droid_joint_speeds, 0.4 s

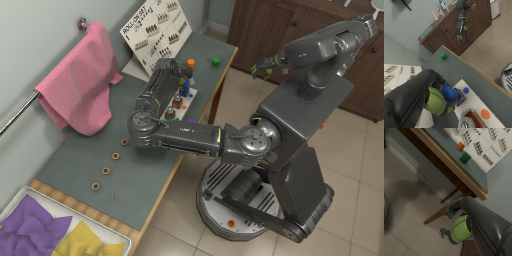R joints 31 91 -81 113 -122 8 -170, 317 -382 716, 0 0 -100, 87 49 0, 33, tips 15 23 124, 23 71 125, 6 71 125, -10 41 66, -21 39 60. L joints 89 38 -98 98 104 -47 -28, 465 52 885, 0 0 -100, -17 99 0, 18, tips 16 -24 124, 16 -68 125, 7 -45 62, -10 -42 56, -22 -42 51. Torso joints 378. Base. Camera -45 611 1836, 31 -39 -87, -71 -70 6

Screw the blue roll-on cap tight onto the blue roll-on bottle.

[0.00, 0.00, 0.00, 0.00, 0.00, 0.00, 0.00, 0.66, 0.000, 0.000, 0.000, 0.000, 0.000, 0.000, 0.000, 0.000, 0.000, 0.000, 0.000, 0.000, 0.000, 0.000, 0.000, -0.13, -0.10, 0.19, -0.26, 0.33, -0.35, -0.78, 0.97, 0.000, 0.000, 0.000, 0.000, 0.000, 0.000, 0.000, 0.000, 0.000, 0.000, 0.000, 0.000, 0.000, 0.000, 0.000, 0.000, 0.000, 0.000, 0.000]
